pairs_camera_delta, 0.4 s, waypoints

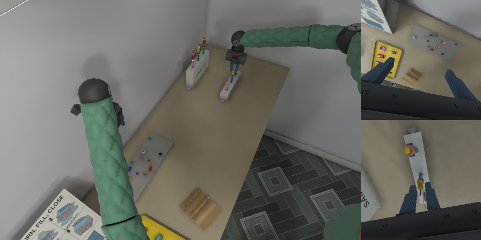R 313 -294 1442, 2 60 80, 89 34 -29, 19. L -230 55 845, 2 60 80, 33 -76 56, 110. Base. Camera 1123, -2 -60 -80

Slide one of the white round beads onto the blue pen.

R: position x=+4 y=-5 z=-61 | L: position x=+0 y=+0 z=+0 rotation rx=+0.1 ry=+0.0 rz=+0.0 | base forward=+0 left=+0 turn_left=+0.0
